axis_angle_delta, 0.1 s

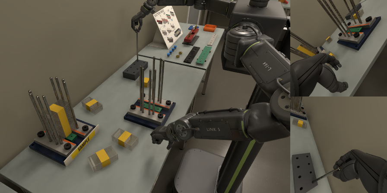R 675 -235 262, 0 0 -100, 85 53 0, 1, tips 13 32 104, 20 47 105, 5 44 105, -8 35 51, -18 34 46. L 248 399 73, 0 0 -100, -96 27 0, 43, tips 13 -11 104, 20 -67 105, 5 -67 105, -8 -34 55, -18 -33 50. Base. Camera 103 882 691, 33 -72 -61, -91 -42 1

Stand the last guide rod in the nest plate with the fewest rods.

right position: 0.1 0.0 0.2; gripper: 0.0; thumb: 0.0 0.6 -0.2; index: -0.1 -0.4 -0.1; middle: 0.0 -0.1 -0.1; ring: 0.0 0.0 0.0; little: 0.0 0.0 0.0
left position: 0.0 0.0 0.0; gripper: 4.2; thumb: 0.0 0.0 0.0; middle: 0.0 0.0 0.0; little: 0.0 0.0 0.0
base: 0.0 0.0 0.0
